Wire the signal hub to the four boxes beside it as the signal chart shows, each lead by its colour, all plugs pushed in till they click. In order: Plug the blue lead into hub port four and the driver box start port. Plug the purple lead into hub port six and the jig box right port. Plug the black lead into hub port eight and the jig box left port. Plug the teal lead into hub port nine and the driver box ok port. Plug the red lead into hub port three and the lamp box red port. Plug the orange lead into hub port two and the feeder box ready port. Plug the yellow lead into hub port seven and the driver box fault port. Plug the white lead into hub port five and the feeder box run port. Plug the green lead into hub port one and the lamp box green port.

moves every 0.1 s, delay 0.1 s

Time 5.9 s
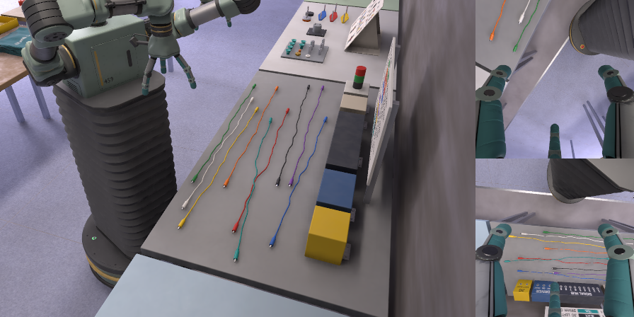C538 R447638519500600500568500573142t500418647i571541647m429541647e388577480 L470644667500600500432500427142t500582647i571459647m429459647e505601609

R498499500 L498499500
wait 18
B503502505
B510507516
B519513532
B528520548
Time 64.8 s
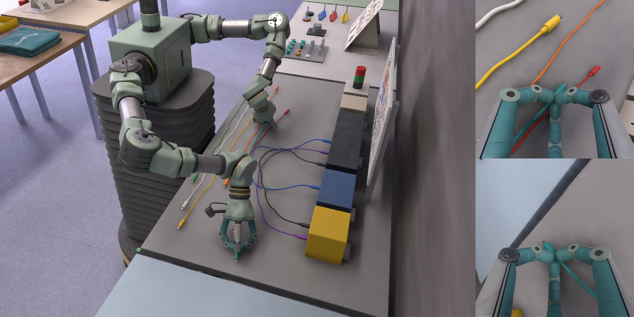C538 R501719424497581441503559581005t500490631i510505633m491504633e439645443 L533719589529581551540441570004t500508631i510497632m490495633e535628612

R501460514500482500500t500503498i491496493m509496493 L494461489500518499500t500497498i491503494m509504494
R501462514500480500500i490496493m510496493 L495463489500520500500t500497498e495478502
R502470513500481500500t500503498m511496492 L495470490500519500500t500498499e496485503
R502480509500485500500t500503499m510496492 L497480494500514500500
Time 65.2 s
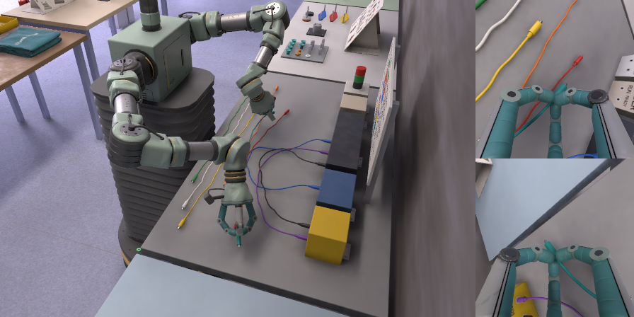C538 R502706428509581442488559580004t500491630i510504632m491504633e432639441 L532706585539581544553441562002t500507630i510497632m490496633e533618612

R501489505t500504498m510496493 L499490497500508500500
hold
Rt500502500i492497495m508497495 L500499501
Rt500502500
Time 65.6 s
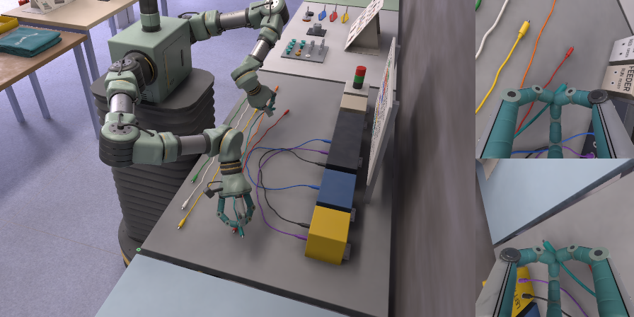C538 R503701430516581444477559578002t500493629i510504632m491503632e428638440 L532701583544581539560441554002t500507630i510497632m490496633e532616613

hold
Ri491497494m509497494
hold
R500492502500498499500 L500493500500502499500
R502483504499494498500 L501481496499506499500
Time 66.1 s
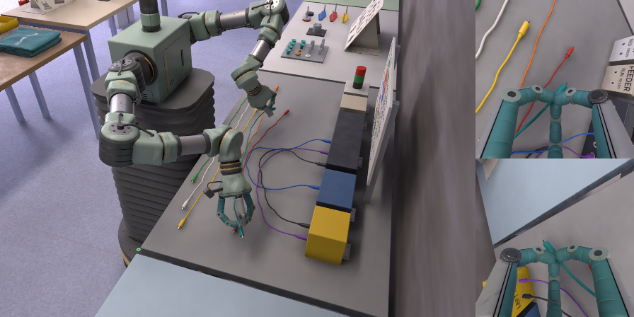C538 R503701430516581444477559578002t500493630i510504633m491504633e428638440 L532701583544581539560441554002t500507630i510497632m490496633e532615613

R507472509499490497500 L504470486499511498500
R515465518499485497500 L510464472499515497500
R524465526499482496500 L515467458499518496500
R532471532498481496500 L519474448499519496500e498505484
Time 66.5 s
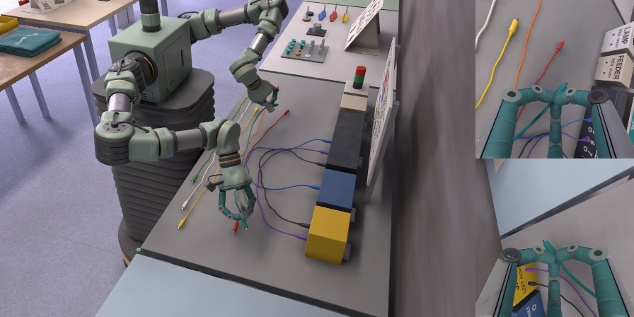C538 R505694433524580445471560574002t500493630i510504633m491504633e426636440 L533693578549580533565441548002t500507630i510497632m490496633e530610613

R536481536498481496500 L521483444498520495500m510503493
R538488539498481495500 L522491442498520496500
R537496539498480495500e524499506 L522497442498520495500t500497499i490503493m511504493
R537500539498480495500e524503506 L521501442498520495500t500496498i489504492m512504492
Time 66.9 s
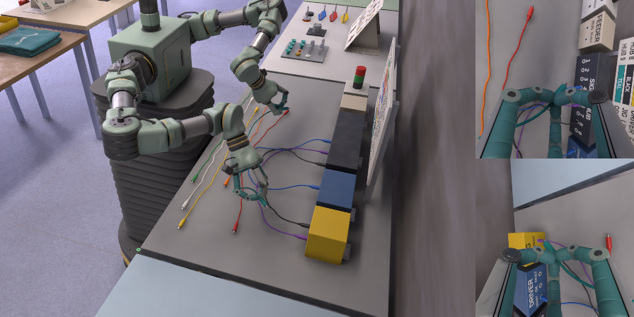C538 R518686445541577451457563565002t500493630i510504633m491504633e432634441 L541686558560578519571438532002t500507630i510497632m490496633e530613607

R536506539498480495500e525507507 L520505442498520495500i488504491m512505491
R536511539499481495500t500503499i490496494m509496494 L521509442498521496500t500495497
R535517538499481495500t500504498i489495492m510495492 L521515443498521496500
R534521536499480495500i488495492m512495492 L521520445498521495500
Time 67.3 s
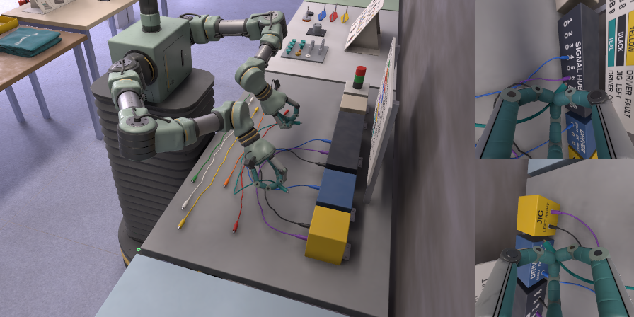C538 R532688458556573461447567551002t500493630i510504633m491504633e441636444 L549687536566575503574435515002t500506630i510497632m490496633e531626600

R531527533498480495500t500505497i488494491m512494491 L519527448498520495500
R527533529498480495500 L517533451498521495500
R521537523499482495500 L514537459497520496500
R514536517499484496500 L510539470497517496500
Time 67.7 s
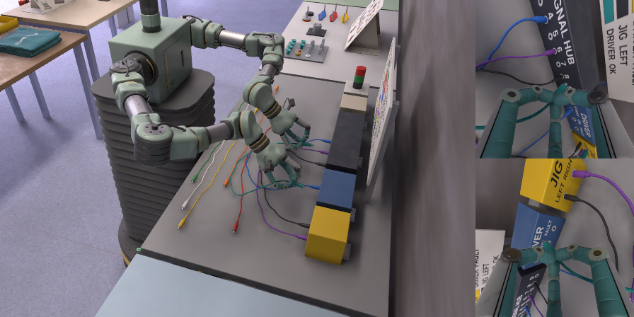C538 R545697470567569475440571536002t500493630i509504633m491503633e448643446 L557696516568572485573431498002t500506630i510496632m490496633e529643593

R508531511499488497500 L506535482498512497500
R503524506 L501528491499507498500
R500515503 L499518497
R499507502 L498509500t500498499i491503494m509504494
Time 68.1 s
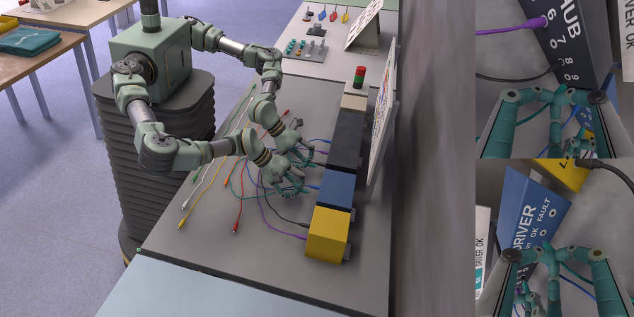C538 R549709475573567485438574526002t500493630i509504633m491503633e449651447 L560709507567569473569429487002t500506630i510496632m490496633e527654592

hold
L499500502499500500500
L500499502
hold
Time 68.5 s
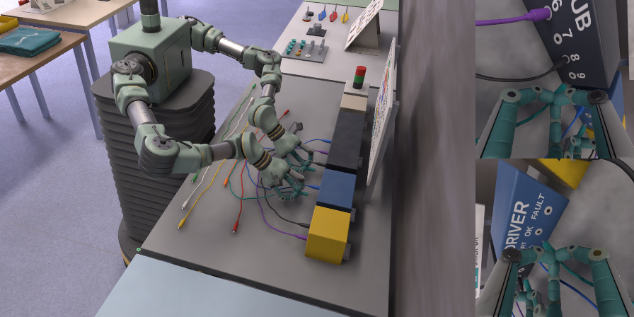C538 R549711475573566486438574526002t500493630i509504633m491504633e449652447 L560712506567569472568428487002t500506630i510496633m490496633e527656591

hold
hold
R503499499501501501500 L503498500499500499500
R507499497501502502500 L506499499499499497500
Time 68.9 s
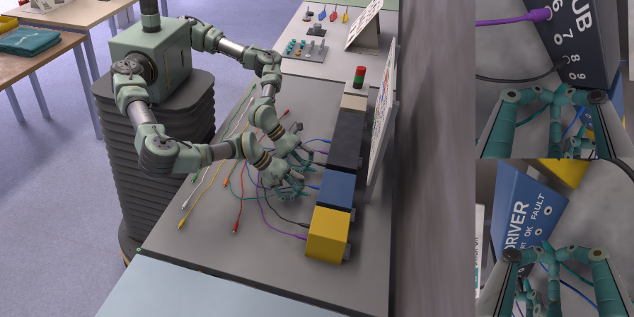C538 R549711475573567486438574526002t500493630i509504633m491504633e449652447 L560712506567569472569428487002t500506630i510496633m490496633e527656592

R510499497501502503500 L508499499498498497500
R509499497501502503500 L507499498
R509498498 L509498499499499498500
R509498498 L509498498
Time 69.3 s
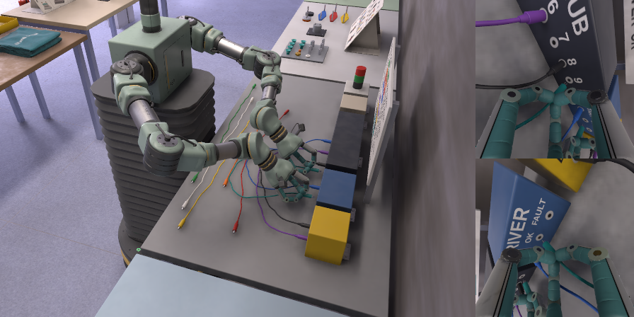C538 R553712474571569485436571529002t500493630i509504633m491504633e452651449 L563712505569566472567426490002t500506630i510496633m490496633e526657591

R510498498 L510498498
R511498498 L511498498
R511497497 L512498499t500497499m510504493
R513497497 L514498499t500497498i489505493m511505492
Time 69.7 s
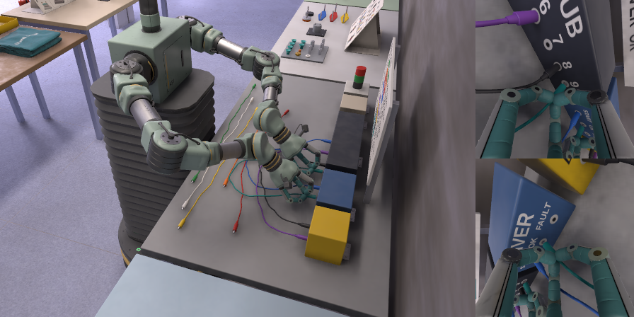C538 R556712473570570485436571529001t500494630i510504633m491504633e454651450 L566712504570566472566426490002t500506630i510495633m491495633e526657590

R513498496 L515498499t500496498i488506492m511506491
R514499496 L516499500i488507491m512507491
L515499501
L510499501
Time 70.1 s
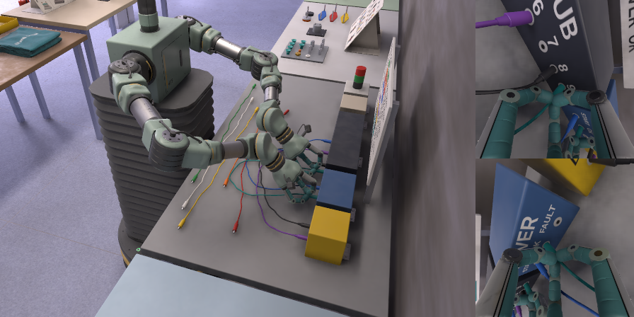C538 R558712472570570485435571529002t500495629i510505633m491506633e457651451 L568711503569566472566426489002t500504629i510494633m491494633e525657589

R503498498 L505499502
R498499500 L499500503
R495499501 L496500504
R494499502 L495499504
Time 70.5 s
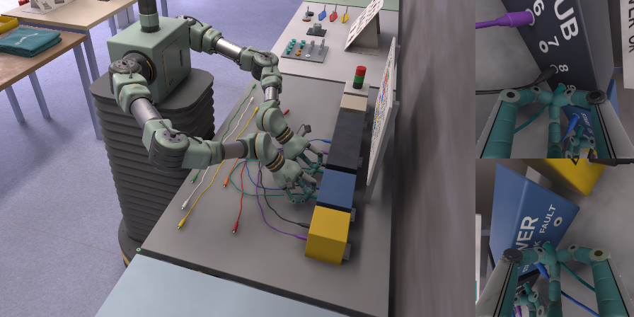C538 R557712472570570485436571529002t500495629i510505633m491505633e456651451 L568712504570566472566426490002t500505629i510495633m491494633e525657589

R494498502 L495498504
hold
R496498502t500502499i490496493m510496493
Rt500503498m511495492
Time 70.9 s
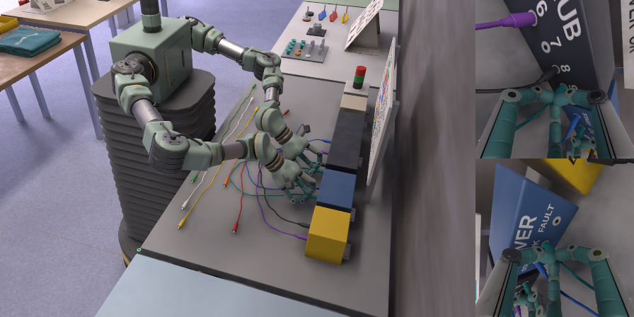C538 R557712472570569485436571529002t500493630i509503633m491504633e455651450 L568712504570566472566425490002t500506630i509496633m491496633e526657590

Rt500504498i488495491m512495491
Rt500505497i487495490m513494490
hold
Lt500495497
Rt500503499i491497493m509497493 Lt500498498i491504493m509504493
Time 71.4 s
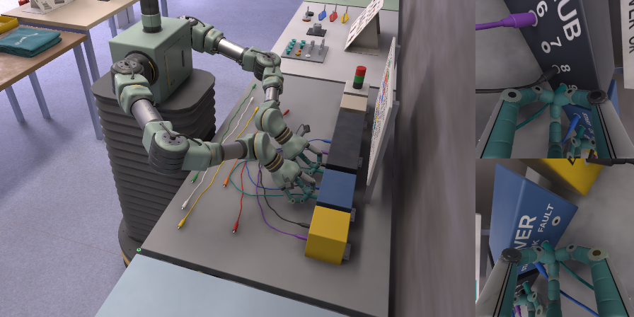C538 R557712473570569485436571529002t500493630i509503634m491503634e455651450 L567712504570565472566425490002t500506630i509496633m491496633e526657590

Rt500497501i498501497m502501497 Lt500504501i498500497m502500497
Rt500493502i502504499m497504499 Lt500508502i502497499m498497499
Rt500493502i503504499m496504499 Lt500508502i503496499m497496499
Ri504504500m496504500 Lt500505501i504496500m496496500
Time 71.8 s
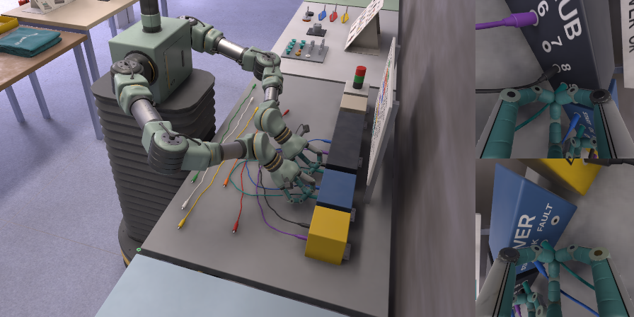C538 R556712473570569485436571529007t500488632i510505632m490505632e455651450 L567712504570566472566425490007t500512632i510495632m490495632e526657590

Ri502502500m498502500 Li503497501m498499501
Ri501500500 Li502498501
R499498501m500499500 L499497502
R497491502m500499500 L496488504
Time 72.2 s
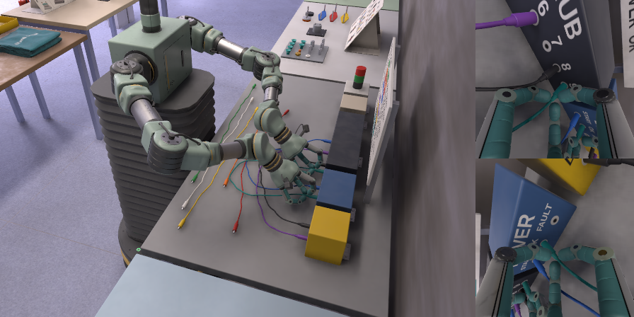C538 R556712473570569485436571529013t500485633i513507632m487508632e454651450 L567712504570566472566425490014t500515632i513492632m487493633e526657590

R494484502500502500500 L492476509500498501500e504485503
R490476503501508501500 L488467518500492502500e506477506
R486472502501516502500 L487464529500485503500i500501500
R483471501501520503500 L487468538500480503500i499501500
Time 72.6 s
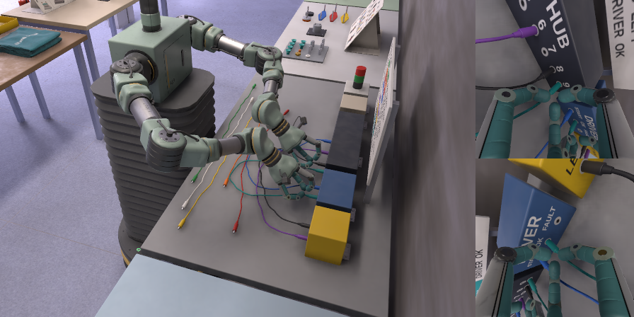C538 R554706473569570482437571533013t500485633i513507632m487507632e454649449 L564704508570567476567426493014t500515632i513492633m487493633e527653591

R481472500501522503500 L488472544500479504500i499501500
R478475498501522503500 L489478548500479504500
R475478497501523503500 L490483551501478504500
R472481495501523503500 L491488552501478504500
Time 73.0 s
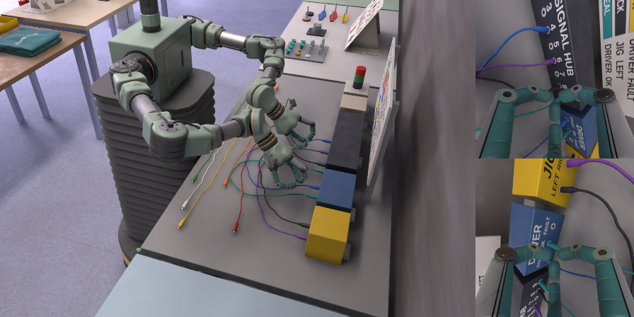C538 R547698472560573466446568550013t500485633i513507632m487507632e456643450 L560695524571570493570430511013t500515632i512493633m487493633e530644596

R471484494501523503500e505480503 L491491553501478504500
R470489493502522503500 L492494554501478504500
R469491492502522503500 L492496554501478504500
R468495492501522504500 L493499554501478505500
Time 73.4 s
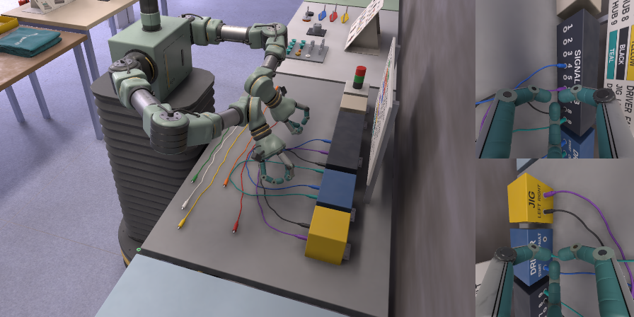C538 R536693469546575453460565564013t500485633i513507632m487507632e457636451 L557692542567573512568432529013t500515632i512493633m487493633e532635602

R468497491501523504500 L493501554500478505500
R469500491501523503500 L494502554500478504500
R469502491501523503500 L494503554500478504500
R469505491502522503500 L495505554501478504500
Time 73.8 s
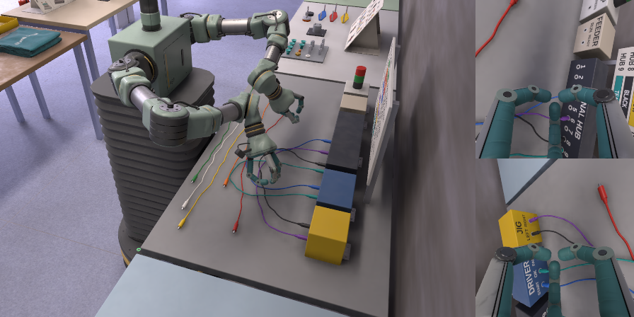C538 R524693465529578444477563574013t500485633i513507632m487507632e457631451 L555693562558576528562436546013t500515632i512493633m487493633e534626609

R470507490502522503500 L495507553501478505500e504494526
R471510490502522503500 L495509553501479505500e504498527
R472512490501523503500 L495510552500479504500e504500529
R473515492501523504500 L495512552500479504500e504503531
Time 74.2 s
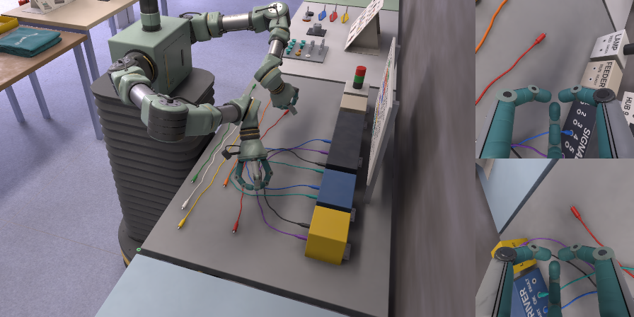C538 R513696461510580440496560580013t500485633i513507632m487507632e457628451 L553696581545579542551439560013t500515632i512493633m487493633e535622619

R475516493501522503500 L495515550500479504500
R480518494502519503500 L496517543500481504500
R486517496501516502500 L497518534501484503500
R492514498501512502500 L498516523501488502500
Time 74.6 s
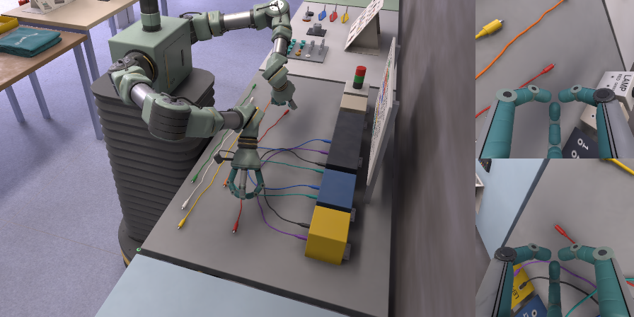C538 R505703458492581442515559579013t500485633i513507632m487507632e458628452 L551702598529581551537441572013t500515632i512493633m487493633e536623630

R496510499500509501500 L498513514500492502500
R497506500 L498508506500496501500
hold
L499500501
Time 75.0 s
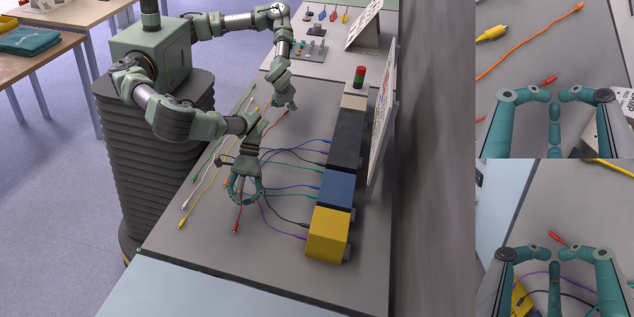C538 R503707457484581443522559578013t500485633i513507632m487507632e460629453 L551707602523581554531441574013t500515632i512493633m487493633e537626633

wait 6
L499499500
hold
hold
R497502496500498500500t500497500i502502500m497502500 L499503504500504500500t500503501i503499500m497499500
R496507491500495500500 L500508509499509500500
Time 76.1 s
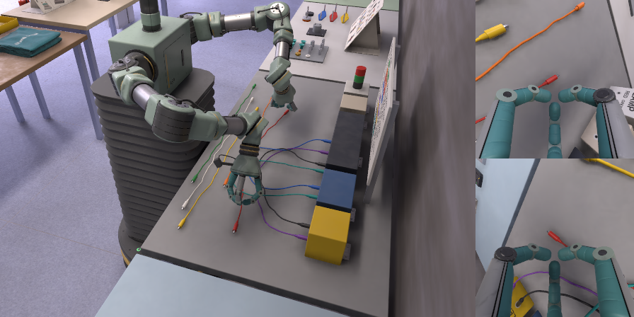C538 R503707457485581443522559578013t500485633i513507632m487507632e460630453 L551707602523581554531441574013t500515632i512493633m487493633e537626633

R493513487501491500500 L500515513499515500500t500502500
R493517485500489500500 L500519514499519500500
R493518487500489500500 L499520512500519500500
R495518490500491500500 L500518508500515499500
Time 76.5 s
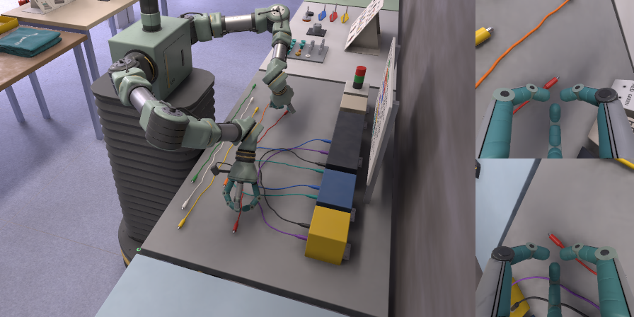C538 R501711453489581443515558580019t500482633i515509632m485509632e455634450 L551711606531581550543442569019t500517633i515492633m485492633e537631639

R497517494500494500500 L500517505500509499500
R498516495 L500516504
R499513498 L499513503e501518503
R499509499 L499508502e501512502
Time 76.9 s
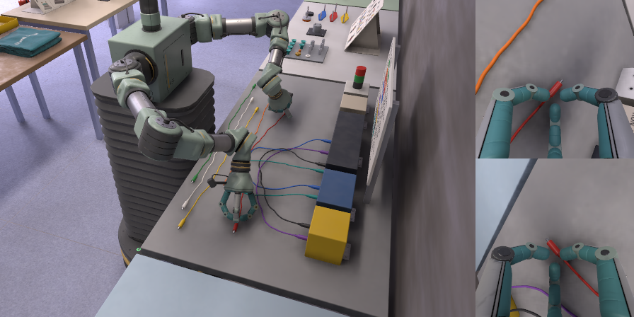C538 R500718450494581442507559581019t500482633i515509632m484509632e451640448 L552718608538581545552441562019t500517632i515492633m485492633e538638643

L499504501
Li500499500m500499500
hold
Ri501501501m501501501
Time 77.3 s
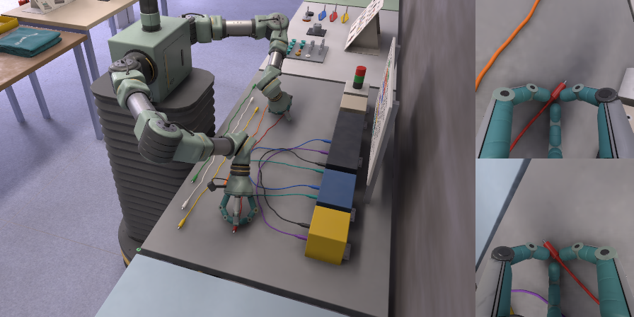C538 R500720449495581442507559581019t500482633i514508632m484508632e451641448 L552720608538581545552441562018t500517632i515493632m485492633e538640643

Li500498501m500498500
Rt500505500i497499501m504500501 Lt500496500i497500501m504501500
Ri496499501m505499500 Lt500495500i496501500
Rt500505500i496498500m505498500 Lt500495500i495501500m505501500
Rt500505500i495498500m505498500 Lt500496500i495501500m505502500
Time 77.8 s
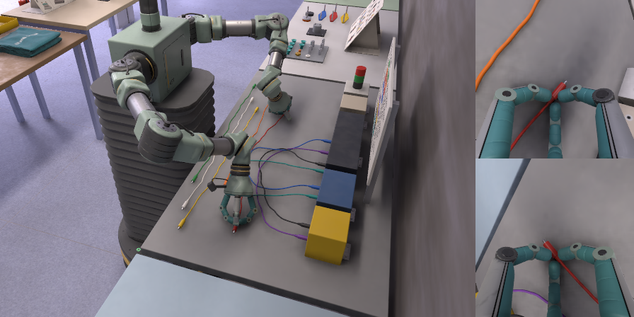C538 R500720449495581442507558581012t500487633i513506633m488506633e451641448 L552720608538581545552441562012t500513632i513494632m488494632e538641643

Rt500499500i495498500m505498500 Lt500501500i496501500
Rt500499500i499500500m505498500 Lt500501500i500499500m504502500
Rt500502498i497498497m503499497 Lt500500499i499500499m501500499
Rt500505497i495498495m504498495 Lt500496498i495502497m504502497
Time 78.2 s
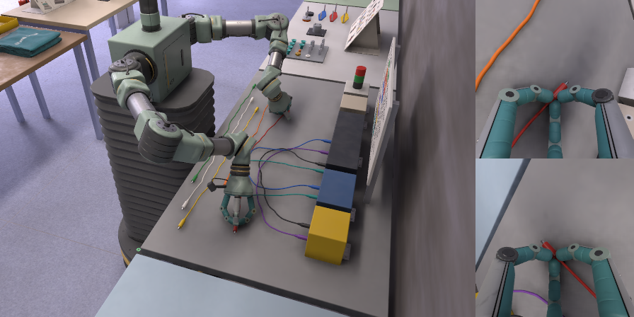C538 R500720449494581442507559581007t500487633i511505634m491504634e451642448 L552720608538581545552441562008t500513632i511495632m491495633e538641643

R499499501t500504498m503499496 L499499501500500500500t500495498i493502496m505502496
R499495502m504498496 L499495501m506503496
R500489503t500502500i494498496m506497496 L498489500500501500500i492503495m507503495
R501478506500496500500i493497495m507497495 L497479497500505500500t500497499i491504494m508504494
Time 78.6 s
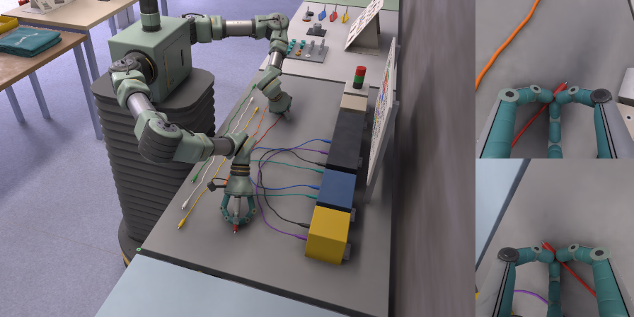C538 R500720449494581442507559581005t500490630i510505632m491505632e451641448 L552720608538581545552441562005t500510631i511495632m491495633e538640643

R501468509500490500500t500502500m507497495 L495469494500510500500m509504493
R501462512500484500500t500502499i492497495m508496494 L492463491500516500500t500497498i490504493m510504492
R501461514500480500500 L491461489500519500500t500496498i489504492m511504492
R502466513500480500500 L493467490500520500500t500494497i489505492m511505492
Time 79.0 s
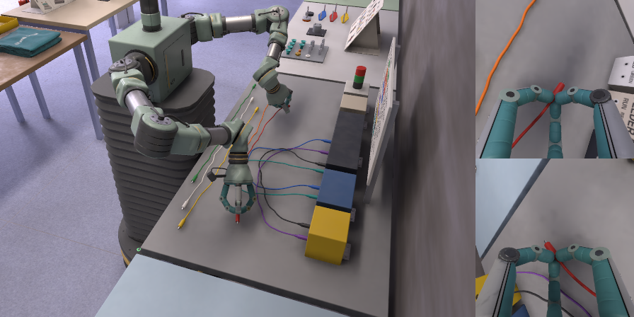C538 R501709452502581442497558581005t500490631i510505632m491504632e449636447 L550709605543581539560441554003t500509630i510496632m492497632e537633644

R502474510500483500500m508497494 L495474492500517500500
R502484506500489500500 L497485496500511500500i489505492e499500509
Lm511505492e500503505
Lt500496498i488505492
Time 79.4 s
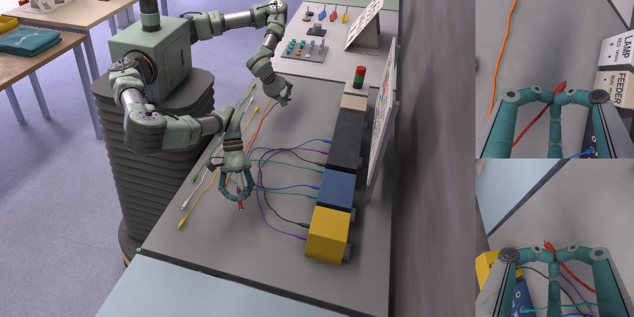C538 R502701455513581443481558579005t500490631i510505632m491504632e444633445 L549701602550581530569441542002t500507630i510496632m491497632e536628647

hold
hold
hold
hold
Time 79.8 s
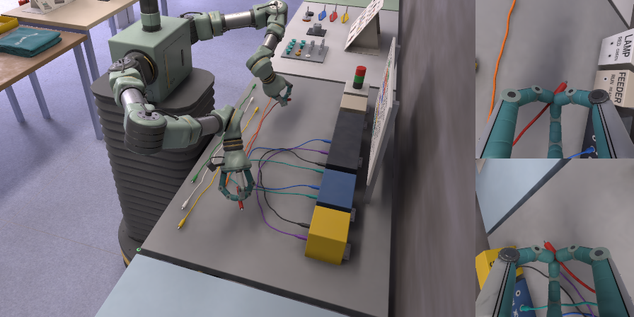C538 R503701456514581443481558579005t500490631i510505632m491504632e444633445 L549701602550581530569442542002t500507630i509496633m491497633e536629647

R498499501
hold
hold
R490498509 L497494502500502499500
R479497518i491498494m509497493 L494488504500504499500
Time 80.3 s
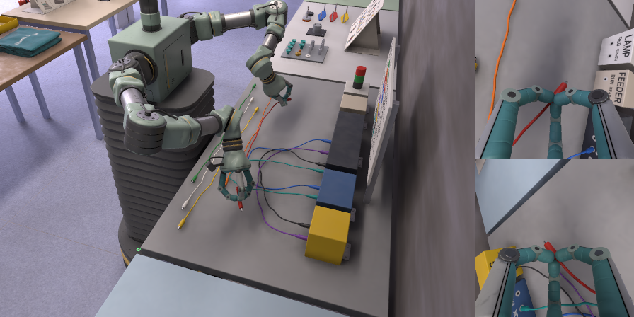C538 R502701456514581443481558579005t500490631i510505632m491504632e444633445 L549701602550581530569441542002t500507630i509496633m491497633e536628647

R467496531 L494479507500507499500
R462494540t500501500 L495474511500508499500
R472492549t500502500i491497494m510497493 L504471517500510498500
R487490555i490497493m511497492 L513473522500511498500
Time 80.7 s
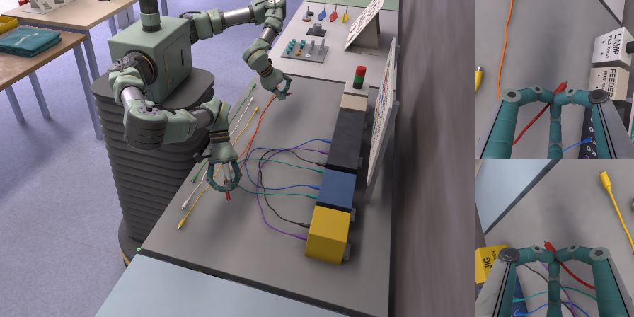C538 R491700466514581443481558579005t500490631i510505632m491504632e444630445 L547694604554580526572440536002t500507630i509496633m491497633e535624651

R502488560t500506496i489495492m511495492 L521478524500512498500
R508487563i489494492 L525484524500512498500
R508487564 L526489522500511498500
R503488564i489495492m511495492e556475561 L525492519501510498500
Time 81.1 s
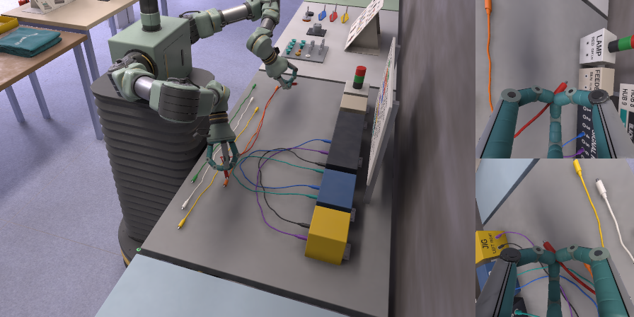C538 R492696487514581443481559579002t500493629i509504632m491504632e464619458 L555687612559579518575439525002t500507630i509496633m491497633e530626667

R497489564e550479565 L523495517501509498500
R493490563500499500500e543481566 L522496515501509498500
R493490563500496499500e537482569 L523498515500509498500
R497491562499492499500e531485570 L524499515500509498500
